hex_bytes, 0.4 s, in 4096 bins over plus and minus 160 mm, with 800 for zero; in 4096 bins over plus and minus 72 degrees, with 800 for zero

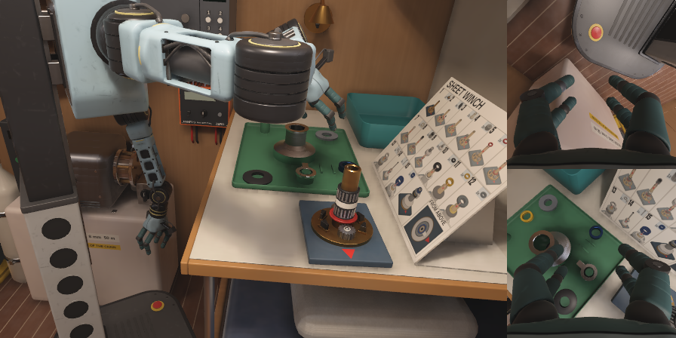R 177 293 843, 48 79 39, 63 0 -78, 75, tips 19 -46 131, 19 45 131, -19 46 131, -19 -46 132. L -320 895 1058, -19 98 -8, -60 -18 -78, 46, tips 19 31 131, 19 -31 131, -19 -31 131, -19 31 131. Base. Camera 1358, 2 47 88, 100 -5 0

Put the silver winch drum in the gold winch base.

8C03D0AD67EC7AE81C54E800800800800800800800800800800800800800800800800800800955800800800800800800800800800800800800800800800
